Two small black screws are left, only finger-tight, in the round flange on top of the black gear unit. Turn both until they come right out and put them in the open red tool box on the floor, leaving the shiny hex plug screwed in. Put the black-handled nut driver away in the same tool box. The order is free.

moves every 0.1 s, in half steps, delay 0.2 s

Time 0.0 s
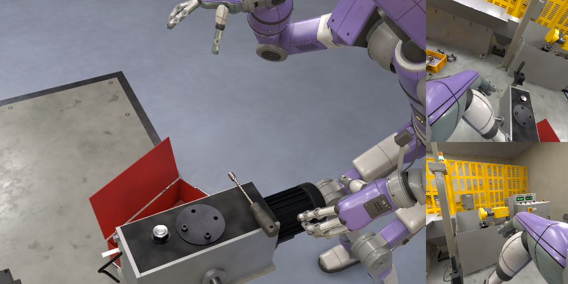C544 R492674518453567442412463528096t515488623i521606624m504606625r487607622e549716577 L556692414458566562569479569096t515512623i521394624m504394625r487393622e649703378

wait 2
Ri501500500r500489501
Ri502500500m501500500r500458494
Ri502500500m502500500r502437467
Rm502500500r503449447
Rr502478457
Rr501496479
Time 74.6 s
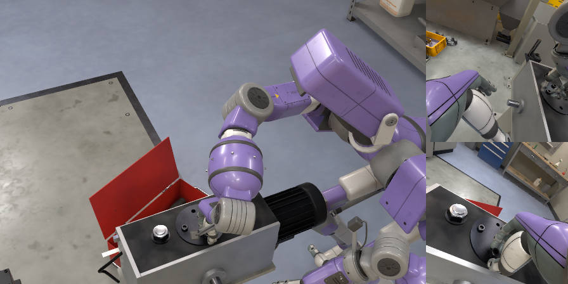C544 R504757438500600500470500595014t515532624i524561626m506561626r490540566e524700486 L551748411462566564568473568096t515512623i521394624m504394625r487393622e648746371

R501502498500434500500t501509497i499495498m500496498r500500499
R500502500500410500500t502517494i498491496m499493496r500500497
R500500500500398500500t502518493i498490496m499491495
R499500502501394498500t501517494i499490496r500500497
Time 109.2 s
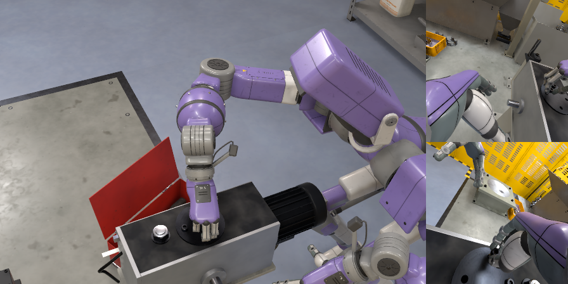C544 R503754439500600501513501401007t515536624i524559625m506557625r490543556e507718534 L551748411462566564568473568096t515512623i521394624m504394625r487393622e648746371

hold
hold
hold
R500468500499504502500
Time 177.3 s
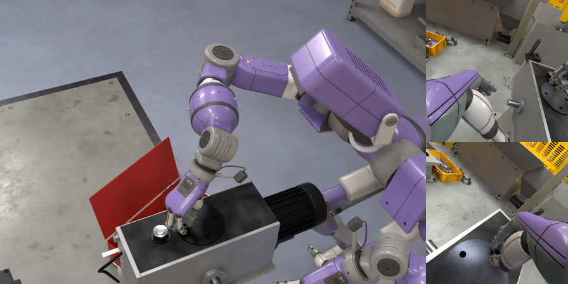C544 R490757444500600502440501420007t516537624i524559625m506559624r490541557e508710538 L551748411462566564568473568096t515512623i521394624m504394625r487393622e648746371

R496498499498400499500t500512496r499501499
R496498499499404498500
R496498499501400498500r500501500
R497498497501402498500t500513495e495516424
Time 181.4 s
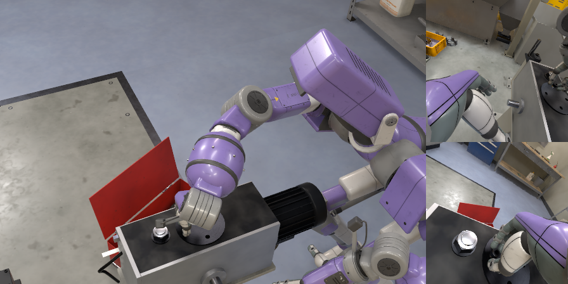C544 R490757443500600499482501598015t515532624i524562626m507562626r490540566e523702486 L551748411462566564568473568096t515512623i521394624m504394625r487393622e648746371

R500500500500450500500t501510497i499494498m499495497r500500499
R500500500500420500500t502519493i498491496m499492496r500500497
R499498502500400500500t502524491i498487496m500489495
R501500502500396500500t502524490i498487495m500489495r500500497e468482588
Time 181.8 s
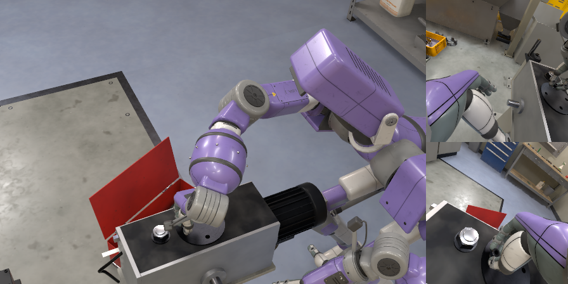C544 R490757443500600500463501593010t515534624i524560625m506559625r490540566e521700490 L551748411462566564568473568096t515512623i521394624m504394625r487393622e648746371

R499498502500396500500m500489495r500500497e462506593
R499498502501398498500t501522491e462524595
R499500502499398498500t501520492i497490496m499490496r500500497e461550599
R499500502498398499500t501518493i498491497m499491496r500501497
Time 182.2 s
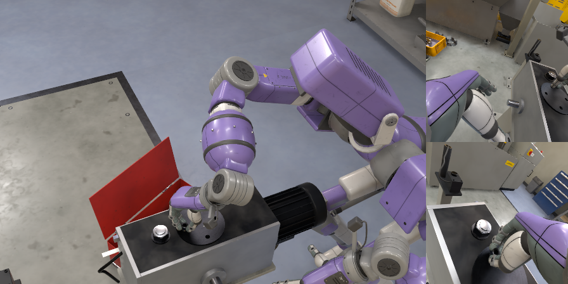C544 R490757443500600500406500535006t516536624i524558625m507558624r490540561e513698512 L551748411462566564568473568096t515512623i521394624m504394625r487393622e648746371

R498498501500398500500t501516494i498492497m499493497
R498498499500396500500t500515494r500501498
R498500499500396500500t500514495i498492497m500494497r500501498
R498500501500398500500t500513496i498493498e498528562
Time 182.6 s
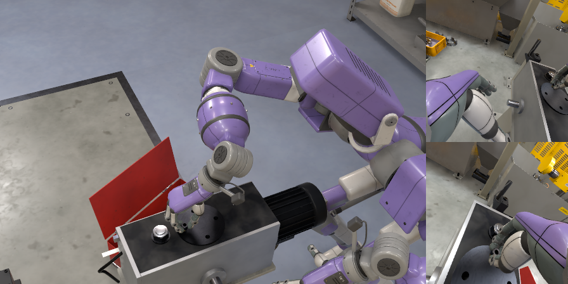C544 R490757444500600501407501463007t516536624i524558625m506557625r490541558e508706531 L551748411462566564568473568096t515512623i521394624m504394625r487393622e648746371

R498500501501398498500r500501499
R498500499499400498500t500514495r500501499
R498500499499402498500t499513495
R498500499501402498500t499512496m500495498
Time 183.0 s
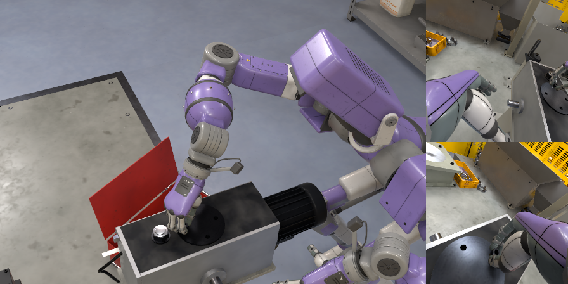C544 R490757444500600501456501410007t516536624i523559626m506558625r490542556e508713540 L551748411462566564568473568096t515512623i521394624m504394625r487393622e648746371

R499500498501400498500t499511496i499493497
R499500498501398498500e492522427
R499500498501414498500
R501498498501450498500t498512496
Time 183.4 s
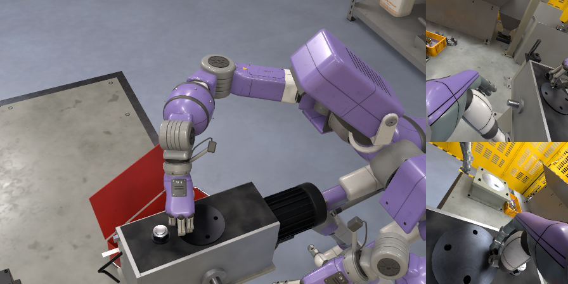C544 R489757444499600501525501403007t516536624i524559625m506558625r490543556e506720532 L551748411462566564568473568096t515512623i521394624m504394625r487393622e648746371

Rt498514495i498491497m500494497
hold
hold
R501500498501502498500t499508497i499495498m500496498
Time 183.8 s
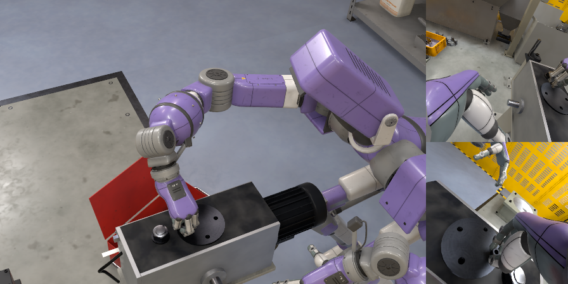C544 R489757444499600500554500416007t516536624i524559625m506558625r490543556e506721526 L551748411462567564568473568096t515512623i521394624m504394625r487393622e648746371

R501500498501506498500t500501500i500499500m500499500
R501498498501520498500t500499500i500501500m500501500
R500500500502536499500t500499500i500502500m500502500
R502500501502564499500t500499500i500502500m500503500e501480552
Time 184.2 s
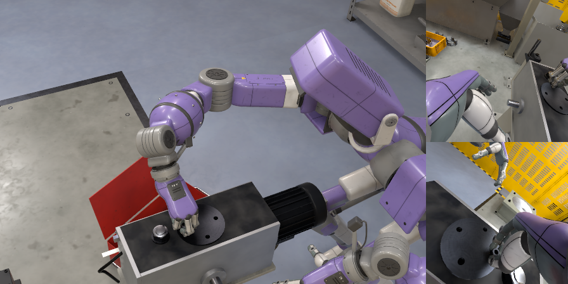C544 R489756444499600500549500413010t516534624i524560626m507558625r490543556e506721528 L551748411462566564568473568096t515512623i521394624m504394625r487393622e648746371

R502500501500590500500t500498500i500502500m500503500
R504500501498600499500t500497500i500503500m500503500
R504500501498600499500i500501500
R504500501499598498500i500501500m500502500r500499503
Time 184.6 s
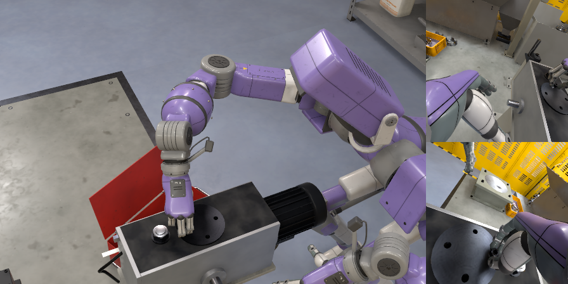C544 R489757444499600501494501400015t516532624i524563625m507562625r490543556e507716539 L551748411462566564568473568096t515512623i521394624m504394625r487393622e648746371

R502500499498600499500t499499500r500498506e502476486
R501500498500600500500t499499500r500498508
R501500498500602500500
R501500498500604500500r500499504
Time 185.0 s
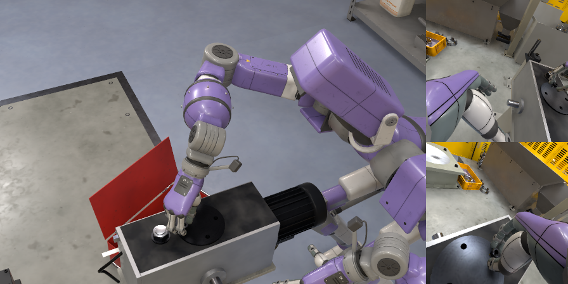C544 R490757444501600500437501423018t516531624i524564625m507564625r490541560e508711539 L551748411462566564568473568096t515512623i521394624m504394625r487393622e648746371

R502500499500606500500t500499500e506478410
R502500499502606501500r500500502
R500500500502606501500e517482399
R501502498502606499500e524484399
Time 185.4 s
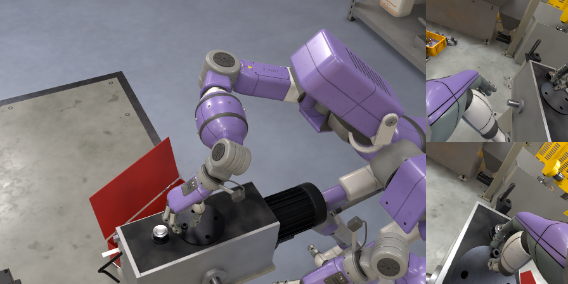C544 R490756444501600499401501485019t515530624i524564625m507564625r490540565e508707526 L551748411462567564568473568096t515512623i521394624m504394625r487393622e648746371

R501500498502606499500
R502500499502604499500e529504408
R502502499502604499500e537496411
R502500499502604501500e547480418
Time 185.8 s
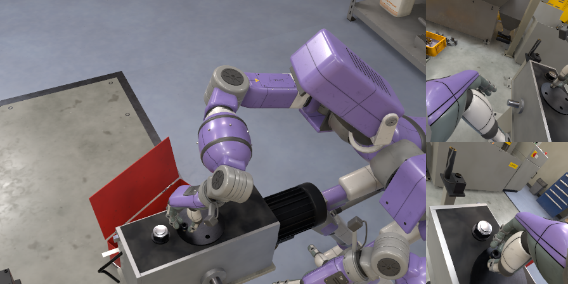C544 R490757443501600499424501565019t515529624i524564625m507564625r490540566e514705502 L551748411462567564568473569096t515512623i521394624m504394625r487393622e648746371

R500500500502602501500e553480418
R501498498500570500500e541486445
R501496498499530502500
hold
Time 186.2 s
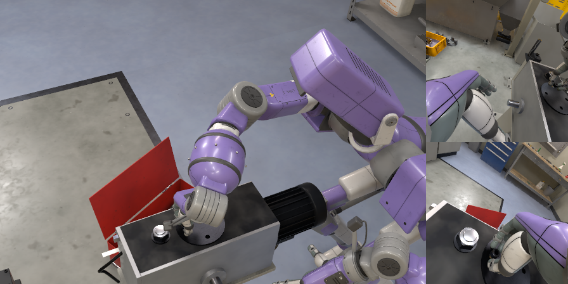C544 R490757443500600499480501598019t515529624i524564625m507564625r490540566e523702487 L551748411462567564568473568096t515512623i521394624m504394625r487393622e648746371

hold
R498502499t500501500i500498500m500499500
R498502499501494498500t500504500i500495500m500496500
R500502500501480498500i500495500
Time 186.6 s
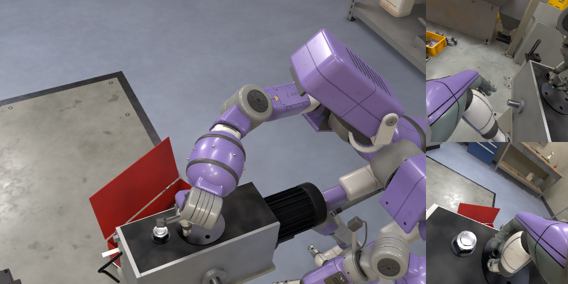C544 R490756443500600499482500598019t515529624i524564625m507564625r490540566e523702486 L551748411462566564568473568096t515512623i521394624m504394625r487393622e648746371

R500500500500464500500t500504500i500495500m500495500e486490527
R500500500500438500500t500503500i499499500
R500500500500412500500t500503499i499497499m500498499
R501498502498398499500t501514495i498492497m499494497r500500498
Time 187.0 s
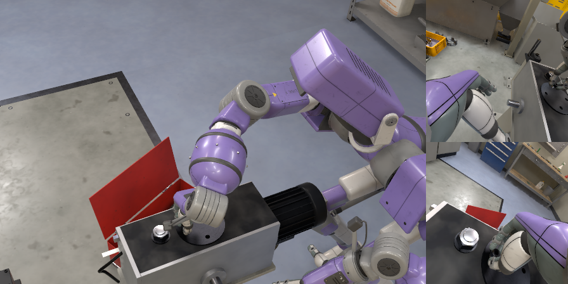C544 R490757443500600500457500590011t515533624i524559626m507560625r490540566e521700491 L551748411462566564568473568096t515512623i521394624m504394625r487393622e648746371

R501500502498396499500t502522491i498488495m499490495r500500497e463494589
R501498502500396500500e462512593
R499498502500398500500i498488496r500500497e461534597
R499498502500398500500r500500497e463554598
